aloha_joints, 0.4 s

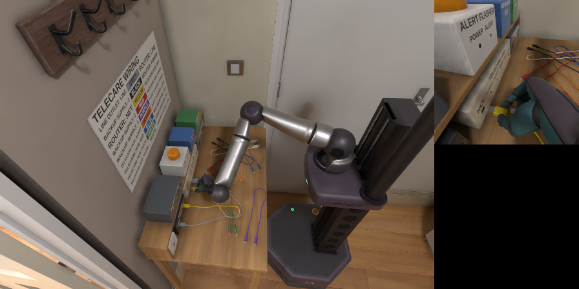R joints 15 80 56 89 62 -88 7, 637 71 851, 60 0 -80, -4 -100 -3, 3, tips 16 34 124, 16 58 125, 6 45 63, -10 43 56, -22 42 51. Torso joints 727. Base. Camera 394 685 1845, 14 -67 -73, -99 -13 -6
[0.255, 1.395, 0.977, 1.560, 1.080, -1.533, 0.115, 0.03, 0.016, 0.034, 0.124, 0.016, 0.058, 0.125, 0.006, 0.045, 0.063, -0.010, 0.043, 0.056, -0.022, 0.042, 0.051, 0.727, 0.000, 0.000, 0.000]

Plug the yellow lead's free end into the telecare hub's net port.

[0.245, 1.416, 0.966, 1.530, 1.064, -1.519, 0.111, 0.00, 0.018, 0.050, 0.118, 0.019, 0.043, 0.119, 0.006, 0.045, 0.062, -0.010, 0.042, 0.056, -0.021, 0.041, 0.052, 0.727, 0.000, 0.000, 0.000]
